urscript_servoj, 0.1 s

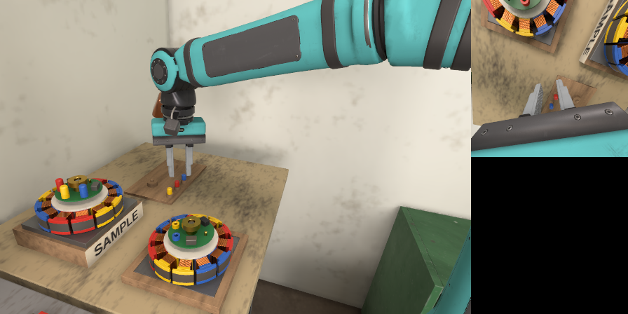R joints 4 -2 108 0 75 36, 622 -42 108, -1 0 -100, 64 77 0, 28. Base. Camera 215 364 408, 49 -77 -42, -83 -56 6
servoj([0.0764, -0.0397, 1.8802, 0.0033, 1.3054, 0.6220])
rq_move(191)
set_base([0.000, 0.000, 0.0000])

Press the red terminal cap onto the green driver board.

servoj([0.1298, 0.0442, 1.8222, -0.0024, 1.2694, 0.6488])
